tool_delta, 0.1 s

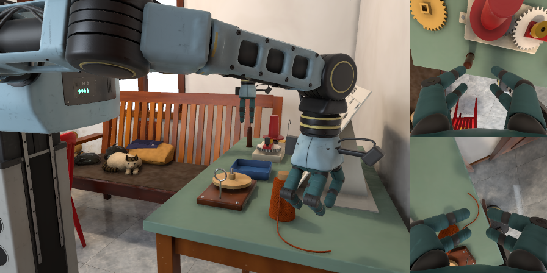R 178 228 454, 0 100 0, -66 0 -75, 23, tips 19 -20 109, 19 20 109, -19 19 109, -19 -20 109. L 167 181 1169, -1 100 -2, -18 -2 -98, 42, tips 19 29 131, 19 -29 131, -19 -29 131, -19 29 131. Base. Camera 304, 0 21 98, 100 0 0

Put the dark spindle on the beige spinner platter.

R499497500500500500501t500500500i500500500m500500500r500500500 L502473499502501493501t500500500i500500500m500500500r500500500 B500500500
